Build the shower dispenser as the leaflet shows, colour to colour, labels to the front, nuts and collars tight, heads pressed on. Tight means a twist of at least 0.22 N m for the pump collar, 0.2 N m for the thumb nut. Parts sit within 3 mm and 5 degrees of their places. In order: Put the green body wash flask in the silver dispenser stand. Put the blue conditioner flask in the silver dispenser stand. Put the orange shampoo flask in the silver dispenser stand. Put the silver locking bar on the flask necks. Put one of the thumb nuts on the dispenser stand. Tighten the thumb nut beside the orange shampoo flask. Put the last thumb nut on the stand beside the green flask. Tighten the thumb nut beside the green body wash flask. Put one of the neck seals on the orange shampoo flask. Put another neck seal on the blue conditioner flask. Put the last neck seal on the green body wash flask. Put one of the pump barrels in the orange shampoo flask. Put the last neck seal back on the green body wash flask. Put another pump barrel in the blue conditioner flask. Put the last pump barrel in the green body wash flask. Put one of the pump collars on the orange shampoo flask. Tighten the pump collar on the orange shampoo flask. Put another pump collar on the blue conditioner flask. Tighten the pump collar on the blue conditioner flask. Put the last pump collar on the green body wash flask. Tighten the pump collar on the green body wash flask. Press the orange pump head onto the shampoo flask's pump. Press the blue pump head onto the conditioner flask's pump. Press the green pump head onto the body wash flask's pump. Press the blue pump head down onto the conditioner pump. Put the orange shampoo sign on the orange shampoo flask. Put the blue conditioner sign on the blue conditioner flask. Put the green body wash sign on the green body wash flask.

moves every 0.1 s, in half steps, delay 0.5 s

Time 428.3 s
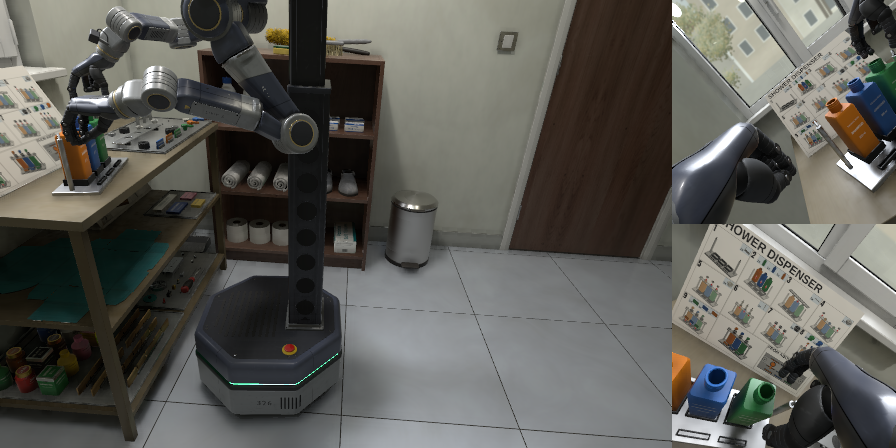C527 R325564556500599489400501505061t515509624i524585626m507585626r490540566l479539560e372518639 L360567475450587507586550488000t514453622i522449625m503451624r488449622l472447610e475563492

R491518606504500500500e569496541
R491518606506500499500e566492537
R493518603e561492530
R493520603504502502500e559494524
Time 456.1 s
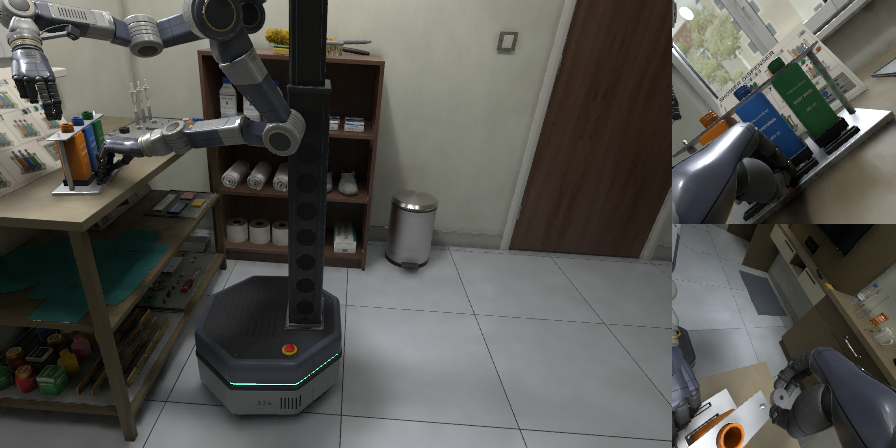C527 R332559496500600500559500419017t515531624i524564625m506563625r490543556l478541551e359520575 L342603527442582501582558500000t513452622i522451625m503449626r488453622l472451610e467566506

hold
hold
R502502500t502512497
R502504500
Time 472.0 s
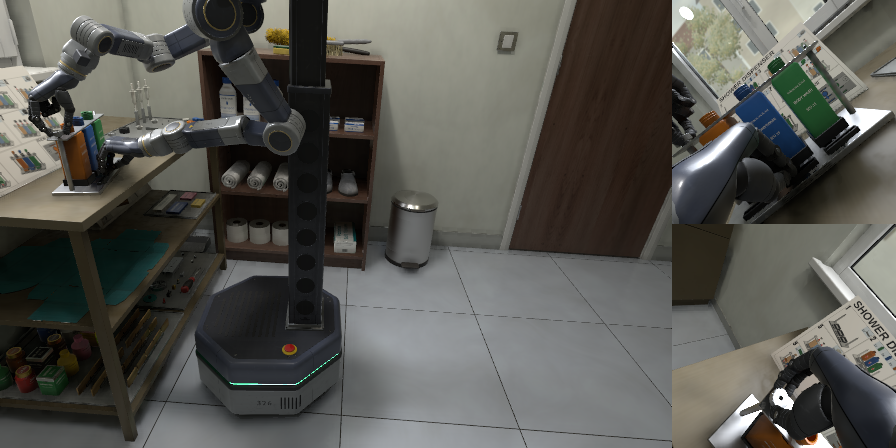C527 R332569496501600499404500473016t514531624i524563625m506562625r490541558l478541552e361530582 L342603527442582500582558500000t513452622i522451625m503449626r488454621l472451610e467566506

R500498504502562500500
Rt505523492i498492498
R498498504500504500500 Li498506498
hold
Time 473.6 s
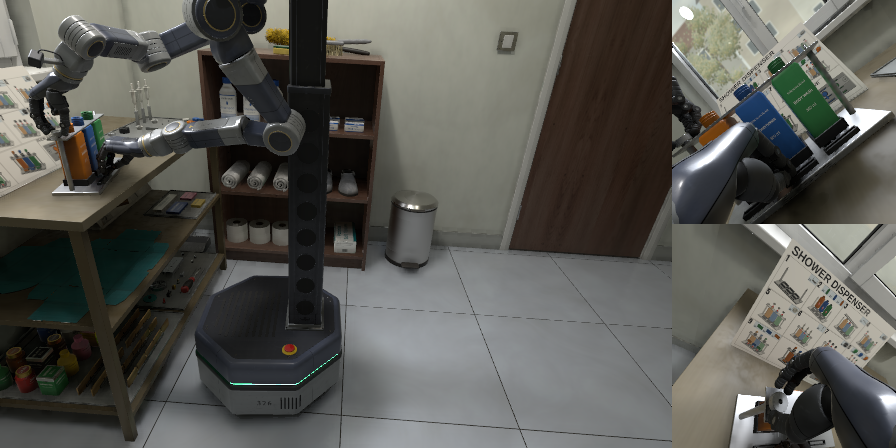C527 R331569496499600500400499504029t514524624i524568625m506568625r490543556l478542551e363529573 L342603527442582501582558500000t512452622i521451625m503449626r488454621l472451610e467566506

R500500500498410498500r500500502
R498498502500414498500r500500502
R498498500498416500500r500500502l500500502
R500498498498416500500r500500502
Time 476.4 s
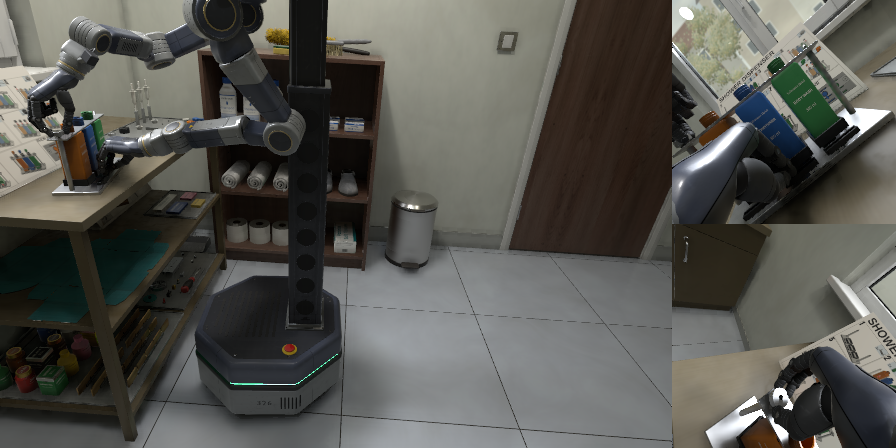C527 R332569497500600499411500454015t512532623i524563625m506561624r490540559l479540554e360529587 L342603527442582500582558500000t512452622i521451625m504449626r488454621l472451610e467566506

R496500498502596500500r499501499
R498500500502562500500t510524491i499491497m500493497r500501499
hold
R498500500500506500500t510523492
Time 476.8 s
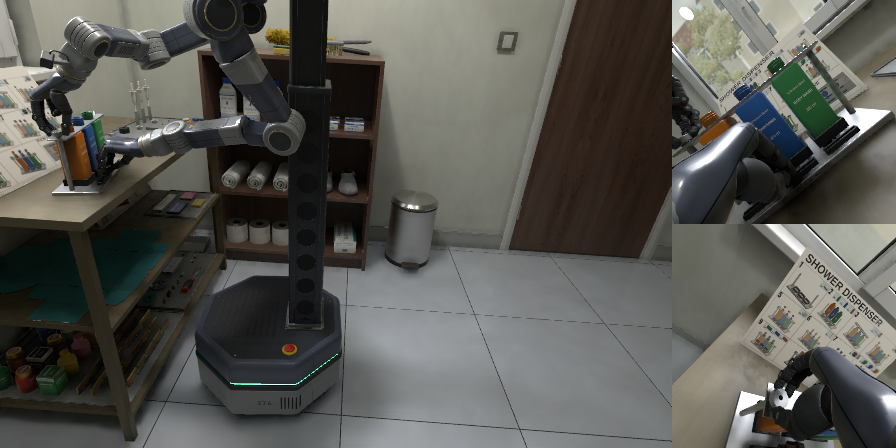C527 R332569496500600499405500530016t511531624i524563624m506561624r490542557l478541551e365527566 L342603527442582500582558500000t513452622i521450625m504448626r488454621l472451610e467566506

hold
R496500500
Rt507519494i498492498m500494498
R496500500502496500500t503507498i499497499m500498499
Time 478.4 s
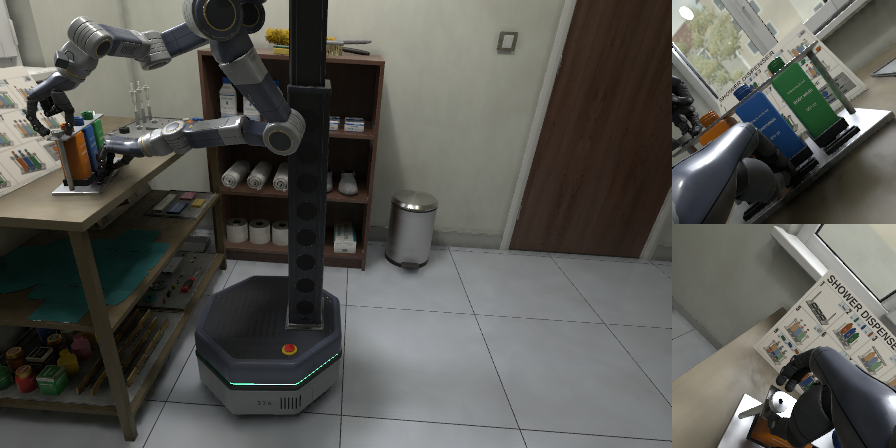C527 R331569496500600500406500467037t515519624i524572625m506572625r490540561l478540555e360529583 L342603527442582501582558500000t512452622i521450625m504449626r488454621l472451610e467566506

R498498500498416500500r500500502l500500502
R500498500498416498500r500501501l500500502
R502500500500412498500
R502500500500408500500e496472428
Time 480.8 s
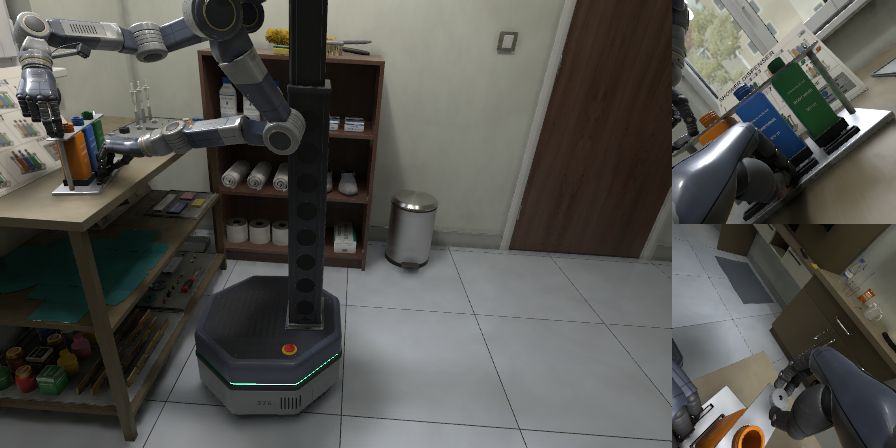C527 R332569496500600500541500409020t515529625i524565626m506563626r490540566l478540559e359524584 L342603527442582501582558500000t513452622i521450625m504448626r488454621l472451610e467565506

R502498496498584500500m500487495r500500497l500500498
R502498498500586500500t503527489i497486495m500489495r500500497l500500498
R502498498500592500500t504526490i498487496m500490496l500501498
R500498496500600500500t504523491i498488496m500491496r500501497l500501498e501494436
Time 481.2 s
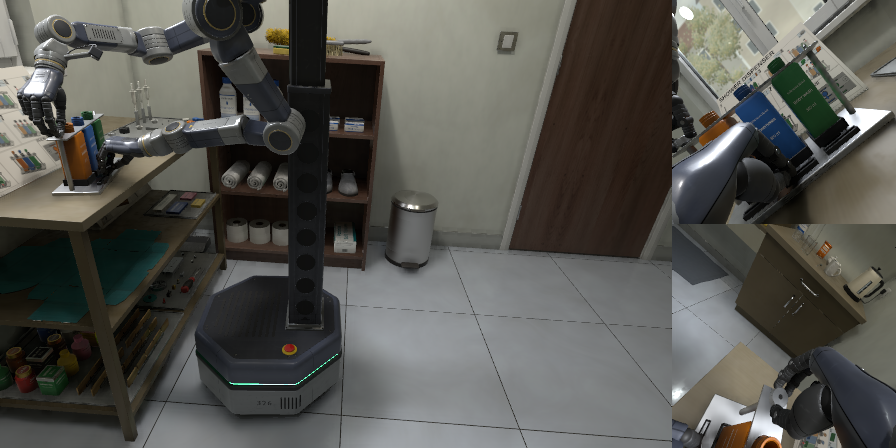C527 R332569497500600501488501401016t515532624i524564625m506562624r490540563l479540557e359527595 L342603527442582500582558500000t512452622i521450625m504448626r488454621l472451610e467565506

R500498498502604500500t504522492l500501498
R498498498502604500500t504521493i498490497m500492497l500501498
R498498498502604502500t505521493r499501499e522486399
R498498500502604502500t505521493m501493497
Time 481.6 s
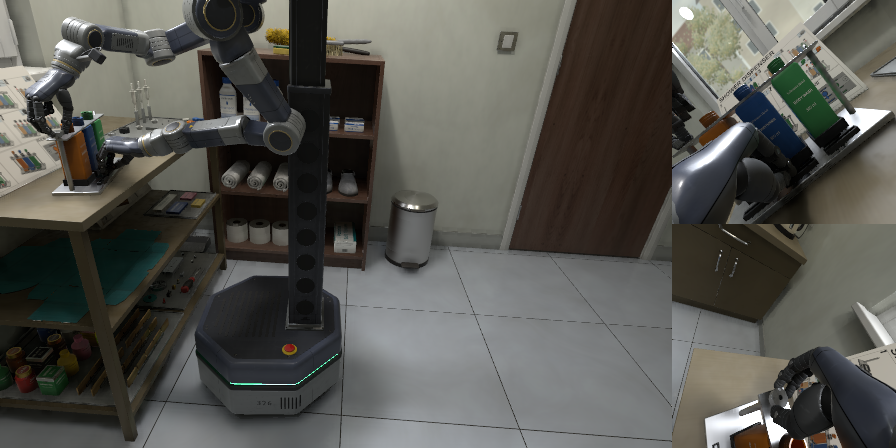C527 R332569497500600500430500428016t514532624i524564625m505561624r490540559l479540554e359528592 L342603527442582500582558500000t512452622i521451625m504448626r488454621l472451610e467566506

R498498500502604500500t506521493i498492497m501494497r500502499
R498498500502602500500i499493498m500494498
R500498502502570500500t507520494
R500498502502528500500t508521493i499493498
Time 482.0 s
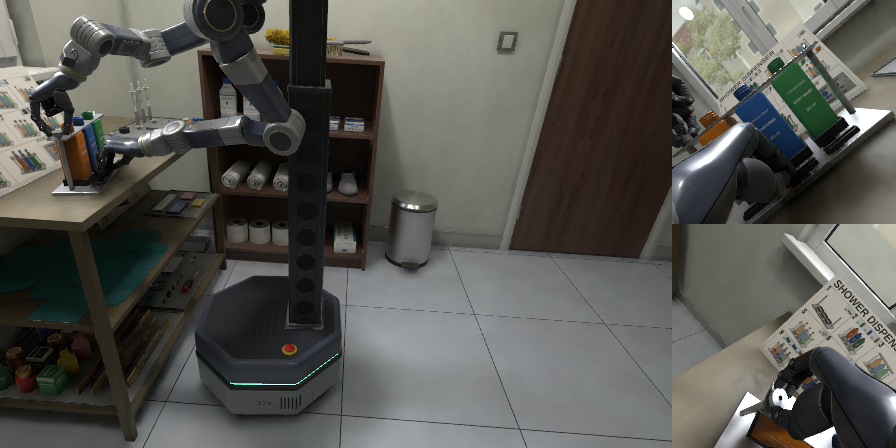C527 R332569496501600499400500497016t513530624i524563625m505561624r490541557l478541552e362527573 L342603527442582500582558500000t512452622i521450625m504448626r488454621l472451610e467566506

hold
hold
R498500502500498500500t504512497i499495499m500496499
R498500500500488500500t500502500i500499500m500499500e489496513
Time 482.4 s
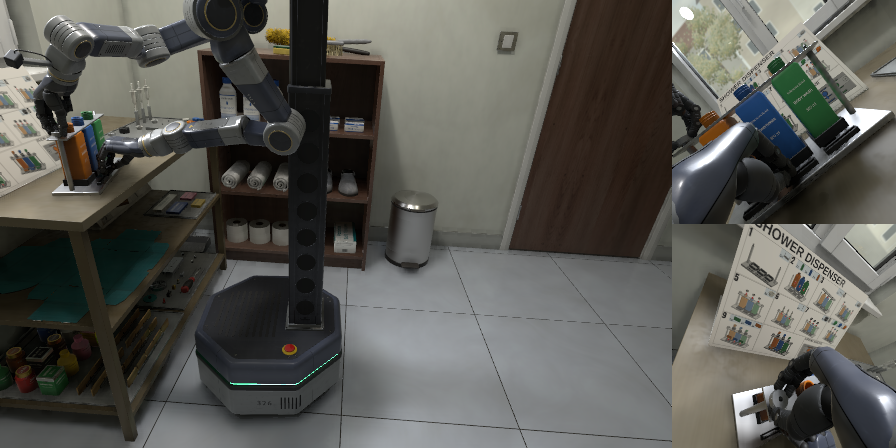C527 R332569496500600500424500565017t512530624i524562625m506562625r490543556l478542551e370523554 L342603527442582501582558500000t513452622i521450625m504448626r488454621l472451610e467566506

R496498500502452500500t499499500i500501500m500501500
R498500500502418500500t500498500i500503500m500503500
R500500502502402498500t500498499i500505500m500504499
R502500504502396498500t500496499i500507500m500507500r500499501l500499501e465514604
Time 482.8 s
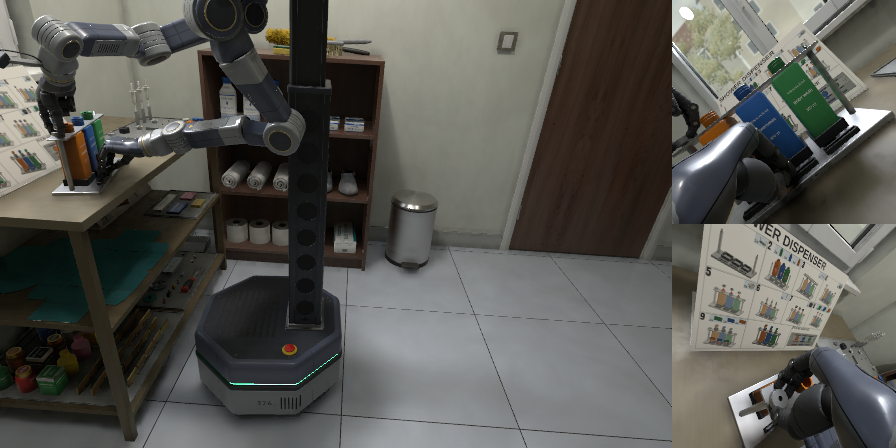C527 R332569496500600500428500569017t513530624i524563625m505561625r490543556l478542551e371523553 L342603527442582501582558500000t512452622i521450625m504448626r488454621l472451610e467566506

R502502504502394498500t501493499i500507500m501509500r500499502l500499504
R502502504502394498500t502494500r500498506l500499503e482508598
R502500502500396498500t502497500r500499504l501499506
R502500502500398498500r500497504e494500573
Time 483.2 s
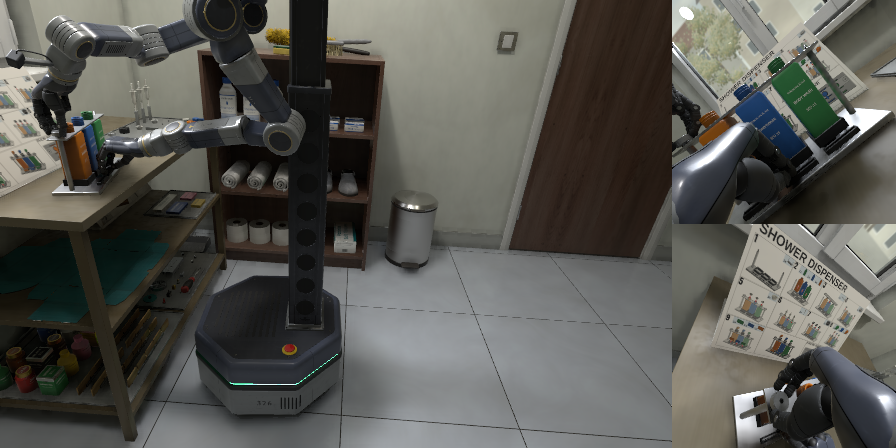C527 R331569496499600500405499533023t513526625i524565625m505564625r490543556l478542551e364526568 L342603527442582501582558500000t512452622i521450625m504448626r488454621l472451610e467566506

R502500502500404500500t500501500r500498503l501499504e492486555
R500500502500412500500r500499503l500500502
R500498502500414498500l500500501
R500498502498416498500l500500501
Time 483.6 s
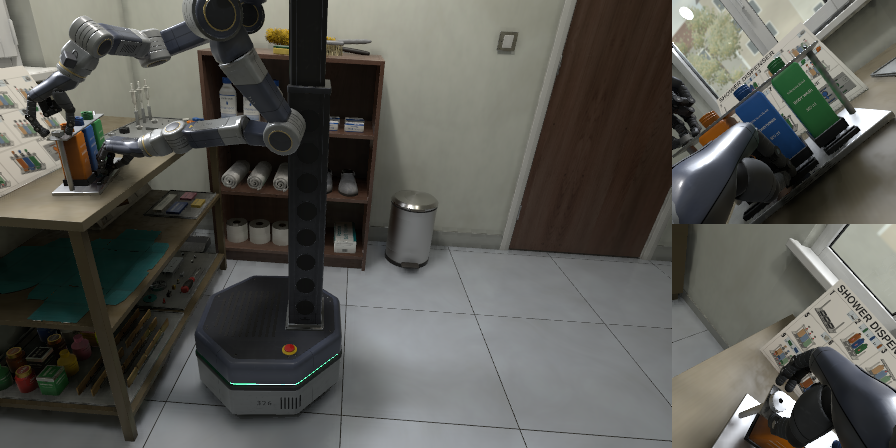C527 R331569496500600500410500456038t514520624i524572625m506573625r490541560l478540554e359528588 L342603527442582501582558500000t512452622i521451625m504448626r488454621l472451610e467565506

R502498500498416498500r500501501
R502500500500412500500r500501501
R500498500500408500500r500501501e498474428
R502498500498430500500
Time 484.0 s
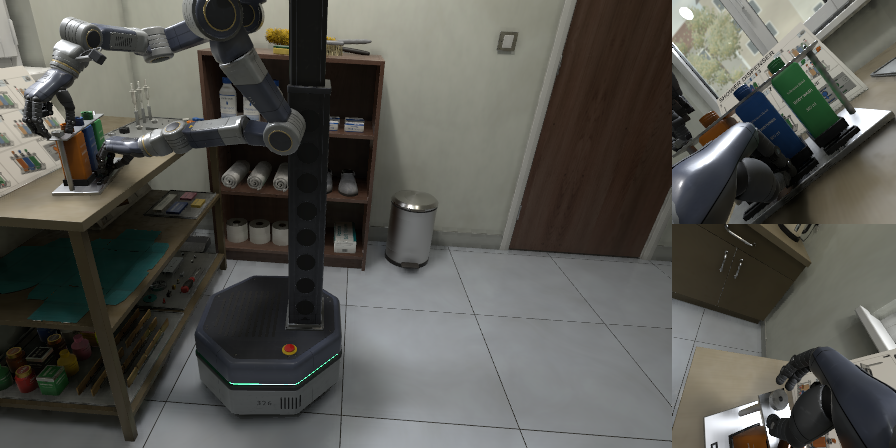C527 R332569496500600501460501408038t515520624i524573625m506573625r491539564l479539559e358526595 L342603527442582500582558500000t512452622i521451625m504448626r488454621l472451610e467566506

R502498498498468500500
hold
R502498502
hold
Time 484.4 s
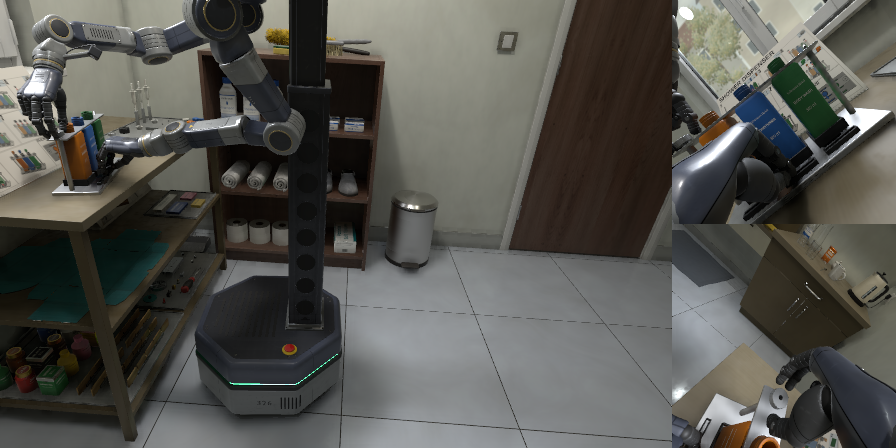C527 R332569496500600501525501403037t515520624i524573625m506573625r491540565l479539560e358524585 L342603527442582500582558500000t512452622i521451625m504448626r488454621l472451610e467565506

hold
hold
Rt500504500i500495500m500495500
R502500500500504500500t500511500i500488500m500488500
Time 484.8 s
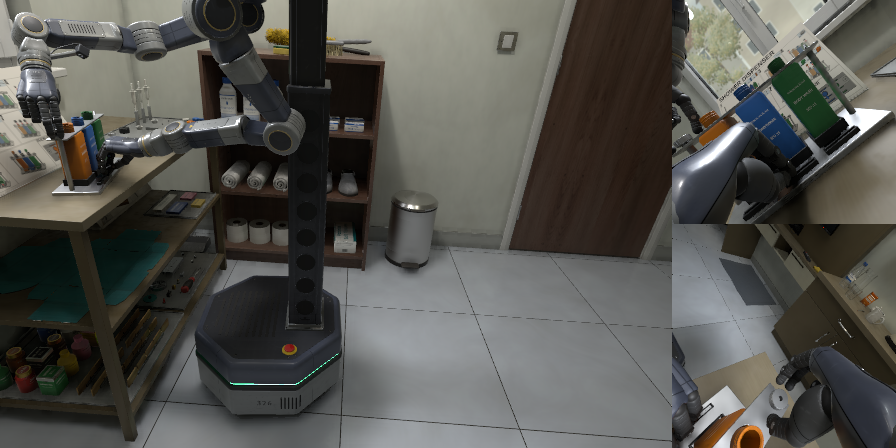C527 R332569496500600500546500411037t515520624i524573625m506573625r491540565l479539560e359523581 L342603527442582501582558500000t512452622i521451625m504448626r488454621l472451610e467565506

R500500500500510500500t500511500
R500500502500520500500t500509500i500495500m500495500
R500500502500548500500t500499500
R500500500500576500500t502510497i498493498m500495498r499500499l500500499e499514564
R502500500500586500500t504522492i497486495m499488495r500500497l500500497
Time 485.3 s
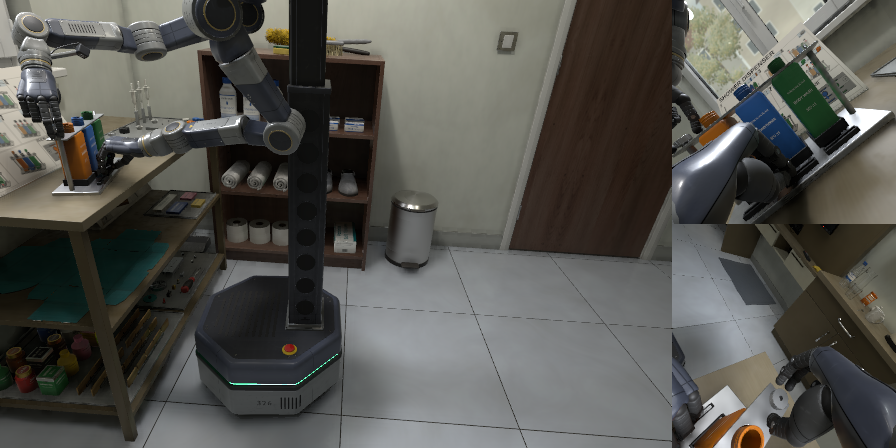C527 R332569496500600500545500411029t515524624i524568625m506568625r491540565l479539560e359523582 L342603527442582501582558500000t512452622i521450625m504448626r488454621l472451610e467565506

R504500500500584500500t505529488i497483493m499486493l501500497e502508538
R504498500500582500500t505527489i497484494m499489495r500500497
R504498500500582500500t505528489i497483494m500489495r500500497l501501498
R504498498500582500500t506527490l501500498
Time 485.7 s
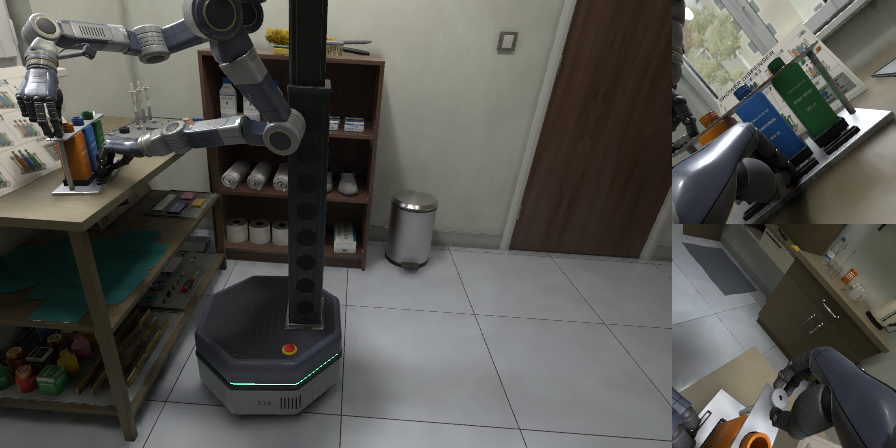C527 R331569496500600500511500401019t514529624i524564626m506563625r490540565l479539560e358526590 L342603527442582501582558500000t512452622i521451625m504448626r488454621l472451610e467565506

R504498498500588500500t505525490m500490496r500500497l500500498
R502500498500598500500t506524491i498485495m500491496l500500498e502496439
R502500498500604500500t505521493i499487496m500492497r500501497l500500498
R500498498502604502500t506520494m500494498l500501498
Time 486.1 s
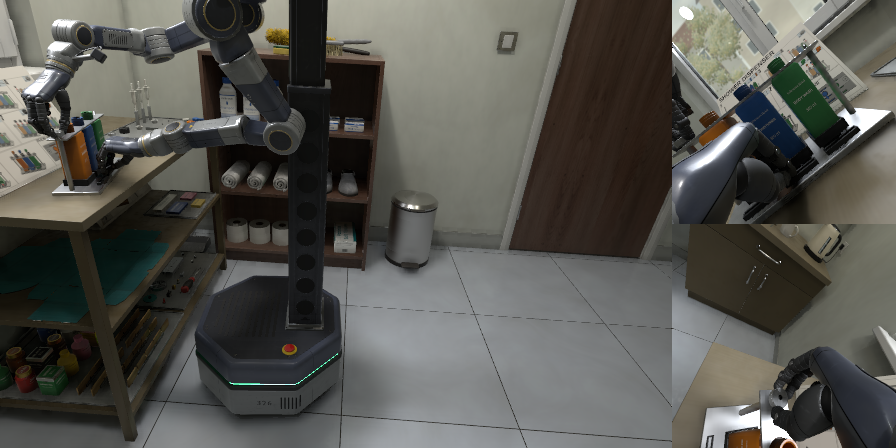C527 R331569497500600500451500413015t513531623i523563625m505560624r490540562l479540556e358526596 L342603527442582500582558500000t512452622i521451625m504448626r488454621l472451610e467565507

R500498496502604500500t506518494i498489496m500495498l500501498e521488395
R500498496502604500500t506517495i498490497r499501499
R500498496502602500500t506516496i498492498m500497499r499501499l500501499
R500498496502600500500l500501499e545474395
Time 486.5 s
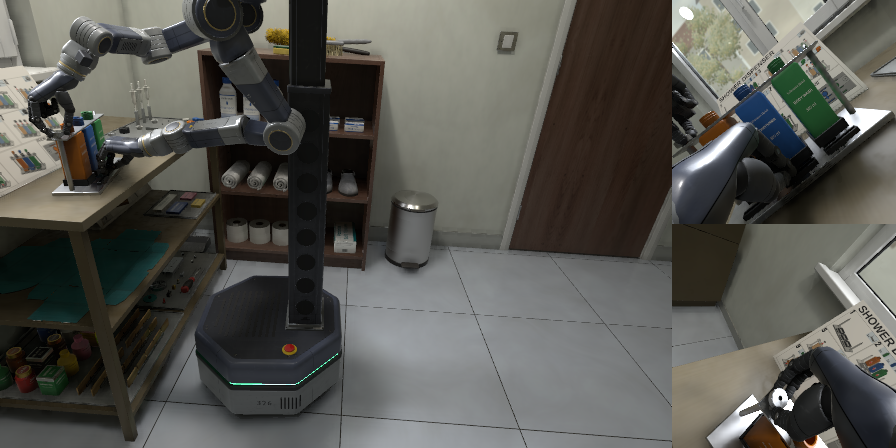C527 R332569497500600499406500467015t513530624i524562625m506559624r491540559l479540554e359526585 L342603527442582500582558500000t512452622i521451625m504448626r488454621l472451610e467565507

R500498498502574500500t508517495r500501499
R502498498502534500500t508517495
Rt507515496i499494498r500501499
R500498502500502500500
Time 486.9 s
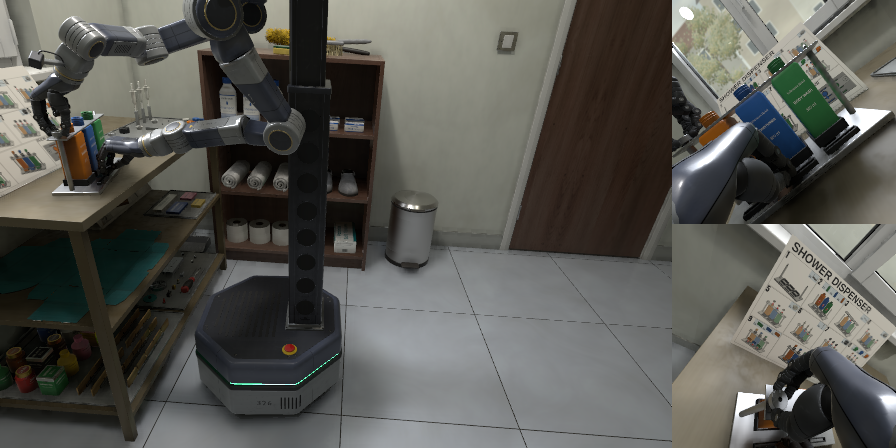C527 R332569497500600499409500542016t512528624i524561625m506559624r490542557l478541552e365524563 L342603527442582500582558500000t512452622i521451625m504448626r488454621l472451610e467565507

Rt506516495i499493497m500494497
R500500500t505515496m500494498
R500500500500498500500t502507498i499497499m500497499
R500498500500494500500t499500500i500500501m500501500
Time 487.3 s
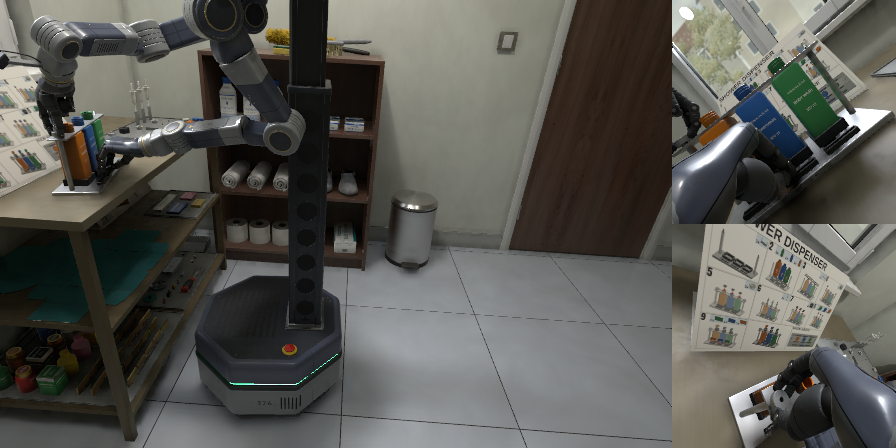C527 R332569496500600500428500569017t514529624i524561626m506561625r490542556l478542551e370521553 L342603527442582501582558500000t512452622i521451625m504448626r488454621l472451610e467566507

R500500500500468498500t500498500i500502500m500502500
R500500500502430498500t500498500i500503500m500503500
R500500502502406498500t501497500i500505500m500504500e459516591
R502500502500398500500t501492500i500511500m500509500r500498502l500499502
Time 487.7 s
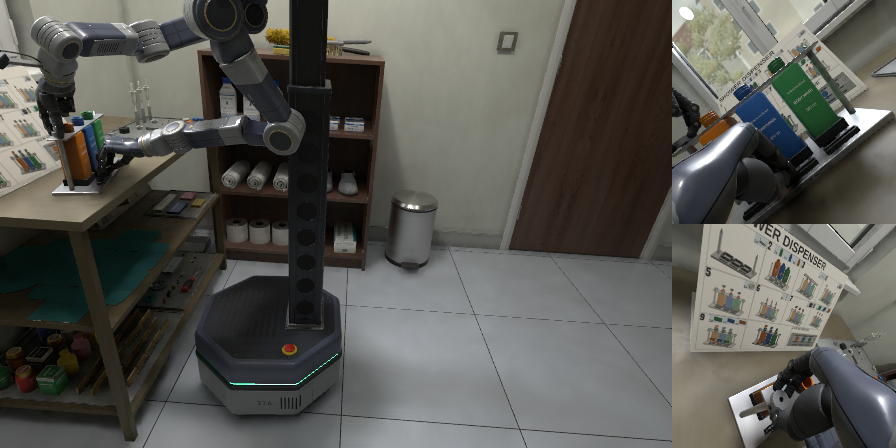C527 R332569496499600500428500569017t514529624i524561625m505561625r490543556l478542551e370521553 L342603527442582501582558500000t512452622i521451625m504448626r488454621l472451610e467566507

R504500504500396500500t501492500i500509500r500499503l500499503e469510604
R504500502502394498500t501495500m501506500r500500505l501498506
R502500502502396498500t501500500r500499506e485504590
R502500502500398498500t500502500r500499503l500500503
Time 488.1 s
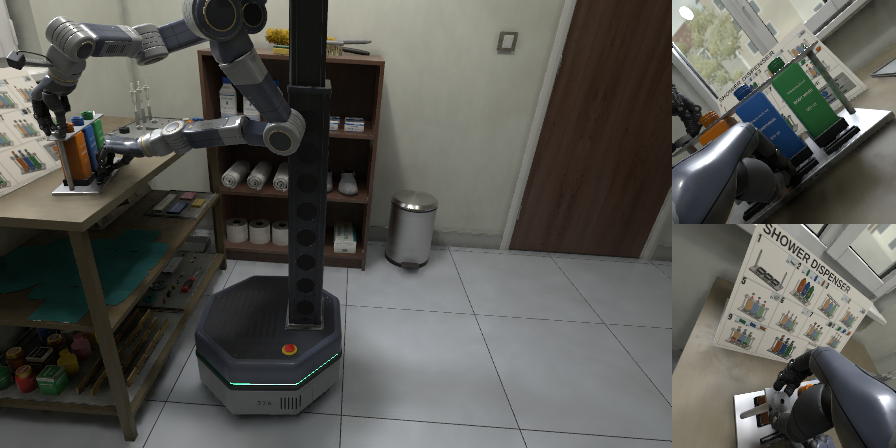C527 R331569496500600500405500530024t514525624i524564626m505565625r490543556l478542551e364524566 L342603527442582501582558500000t512452622i521451625m504448626r488454621l472451610e467565507

R500498500498404498500t500502500r500500502l500500502e495492563
R500498500498412500500r500500502l500500502
R500498500498418500500t500501500l501499502
R500498500500420498500r500500502
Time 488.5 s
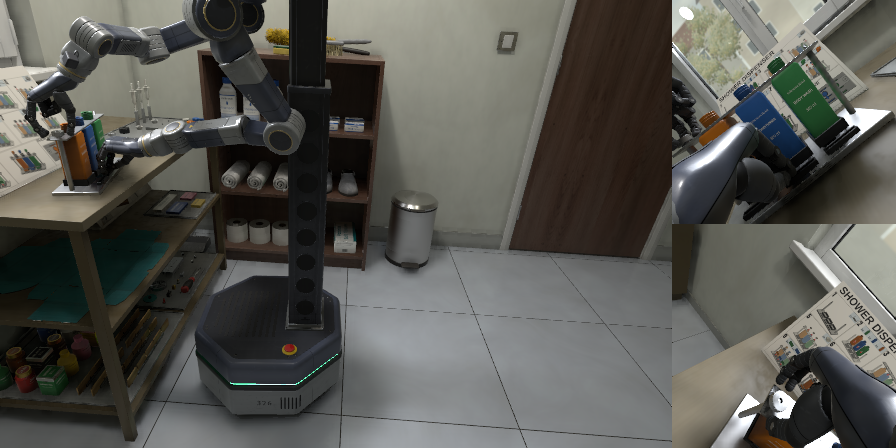C527 R331569496500600501412500453039t515518624i524573626m506573625r490541561l479540556e359526587 L342603527442582501582558500000t512452622i521451625m504448626r488454621l472451610e467566507

R500498500500420498500r500500502e500500482
R502500500500416498500
R500500500500412500500
R502500500498414500500
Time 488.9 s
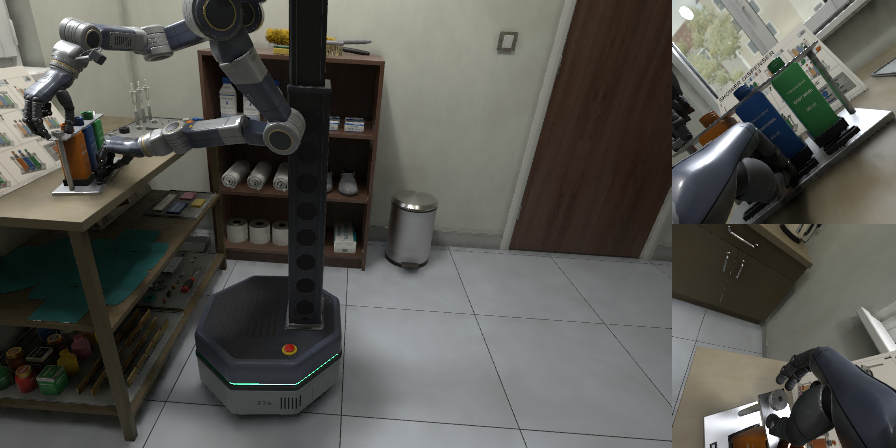C527 R332569496499600500461500408038t515520624i524573626m506573625r490541564l478539559e358525596 L342603527442582501582558500000t512452622i521451625m504448626r488454621l472451610e467565507

R502498500498444500500
R502498500
hold
hold
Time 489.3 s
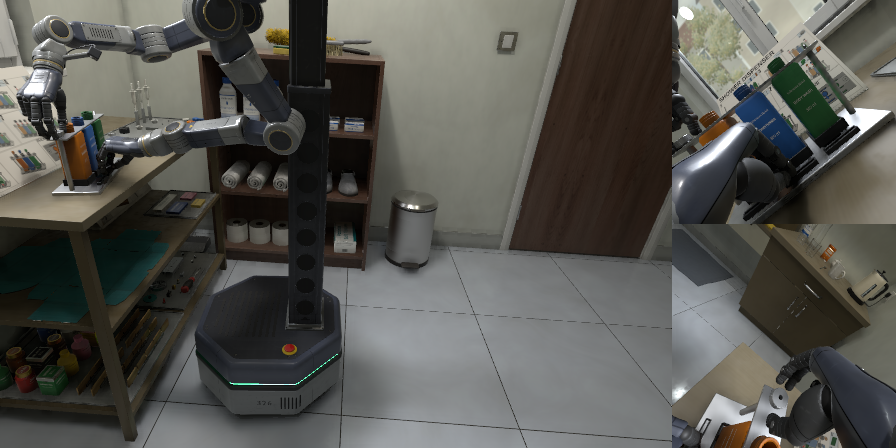C527 R331569496500600501523501403037t515521624i524573626m506573625r490541566l479539559e358525588 L342603527442582500582558500000t512452622i521451625m504448626r488454621l472451610e467565507

hold
Rt500504500i500495500m500496500
R502500500500504500500t500512500i500487500m500488500
R504498502500510500500t500509500i500491500m500491500
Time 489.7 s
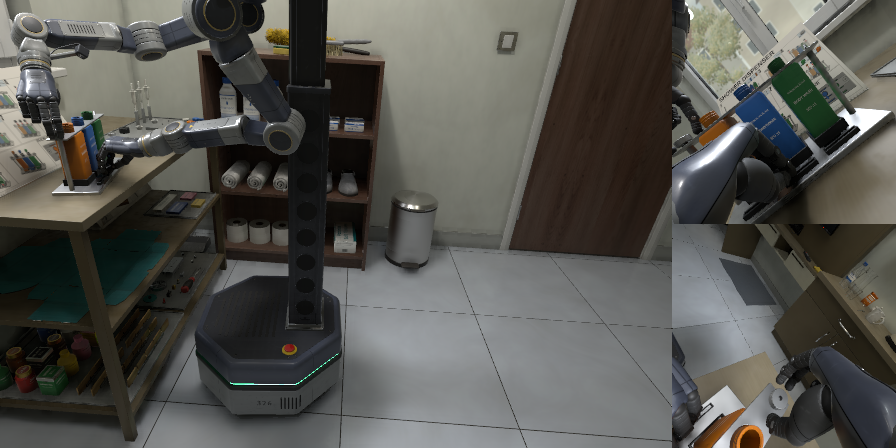C527 R332569496500600500546500411037t515521624i524573626m506573625r490541566l479539559e359523581 L342603527442582501582558500000t512452622i521451625m504448626r488454621l472451610e467565507

R502498502500522500500t500509498i499495499m500496499r500500499e497502526
R502500500500548500500t502520493i498491496m499493496r500500497l500500498
R502500500500574500500t503529489i498487495m499488494
R502498500500584500500t503523492i498488496m500491496r500500497l501500497
R502498498500584500500t504525491i498487496m500491497r500500497
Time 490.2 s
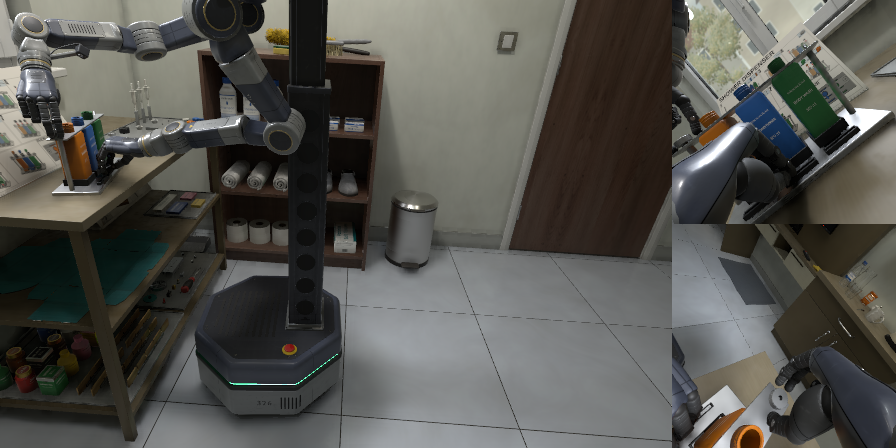C527 R332569496500600500544500410023t515527625i524565626m506566626r490541566l479539559e359523582 L342603527442582501582558500000t512452622i521451625m504448626r488454621l472451610e467565507

R502498498498584500500t505527489i497486495m500489496l501501497
R500498498498584500500t506530487i497485495m499489495r500500497
R500498498500582500500t505529488i497486495l500500498
R500498498502588500500t505528488m500490495r500501497l500500498
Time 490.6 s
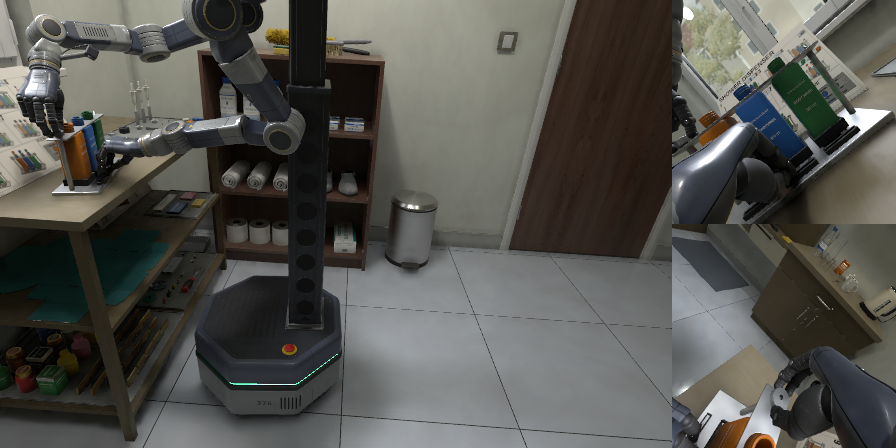C527 R332569496500600501504501400016t514531624i524563625m506562624r490541563l479539558e358525593 L342603527442582500582558500000t512452622i521451625m504448626r488454621l472451610e467565507

R500500496502598500500t505526489i498487495m500491496l500500498
R498500496500604502500t505525490i498487496r500501498l500501498e506494419
R498498498500604502500i499488496m500492496r499501498
R498498498502604500500i499489496l500501499
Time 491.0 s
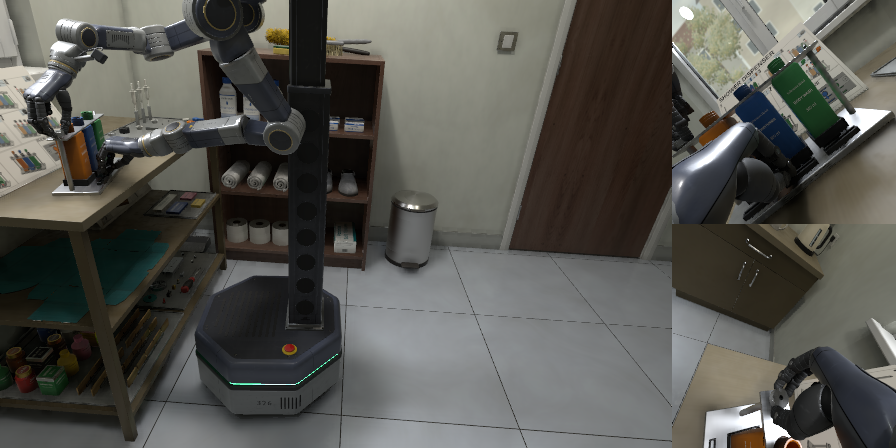C527 R332569497500600500444500417016t514531624i524563625m506562624r490541560l479540554e358525595 L342603527442582500582558500000t512452622i521451625m504448626r488454621l472451610e467565507

R498498498502606500500m500492497r499501499l500501499e531486392
R498498500502606502500
R498498500502604500500t507525491i498491497r500501499
R500498502502574500500
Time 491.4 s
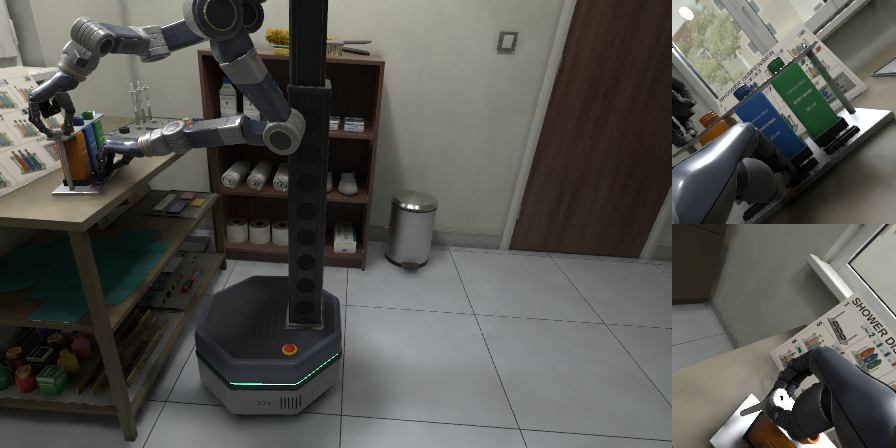C527 R332569496500600499403500475016t514530624i523562625m506561624r490542557l479540552e359524579 L342603527442582500582558500000t512452622i521451625m504448626r488454621l472451610e467566507

hold
Rt508524491
hold
Rt507521492i498492497m500492496
